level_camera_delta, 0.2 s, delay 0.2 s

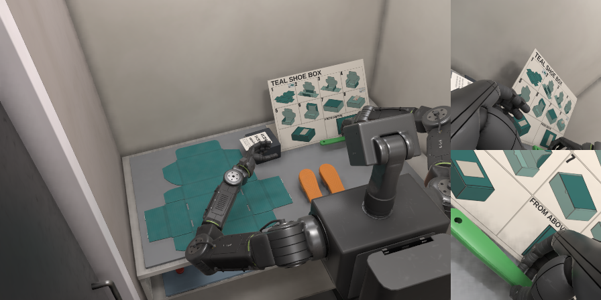R 398 1150 1309, -2 100 2, -26 -3 97, 14, tips 13 26 104, 18 53 105, 4 53 104, -10 52 102, -23 50 92. L 76 1019 1121, 96 0 26, 26 0 -96, 54, tips 13 -6 104, 18 -72 105, 3 -72 105, -11 -73 102, -23 -74 91. Base. Camera 1203, -6 67 74, 100 9 0

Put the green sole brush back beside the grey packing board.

R501511508501500499486t501523491i499488495m500494497r500495498 L500500500500500500499t500500500i500499500m500500500r500499500l500500501 B500500500
